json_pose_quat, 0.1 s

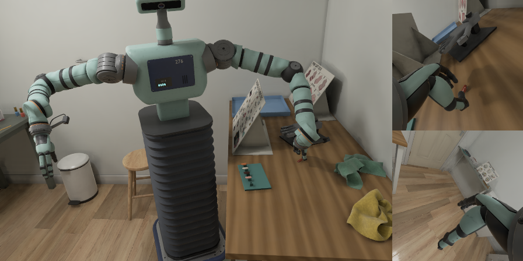R 285 -477 223, 0 0 -100, 100 0 0, 81, tips 13 -10 103, 18 89 104, 3 90 105. L 290 493 27, -1 19 -98, 99 -12 -4, 14, tips 14 -21 90, 14 -58 91, 5 -37 62. Base. Camera 1165 -184 676, -88 21 -42, 27 96 -8
{"right": {"position": [0.285, -0.477, 0.223], "rotation": [0.001, -0.707, -0.707, 0.000], "gripper": 0.081, "thumb": [0.013, -0.010, 0.103], "index": [0.018, 0.089, 0.104], "middle": [0.003, 0.090, 0.105]}, "left": {"position": [0.290, 0.493, 0.027], "rotation": [0.075, -0.747, -0.659, -0.057], "gripper": 0.014, "thumb": [0.014, -0.021, 0.090], "index": [0.014, -0.058, 0.091], "middle": [0.005, -0.037, 0.062]}, "base": [0.000, 0.000, 0.000]}

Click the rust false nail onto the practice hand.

{"right": {"position": [0.285, -0.478, 0.222], "middle": [0.003, 0.089, 0.105]}, "left": {"position": [0.284, 0.496, 0.022], "rotation": [0.181, -0.697, -0.679, -0.142], "gripper": 0.004, "thumb": [0.015, -0.026, 0.089], "index": [0.015, -0.053, 0.089]}, "base": [0.000, 0.000, 0.001]}
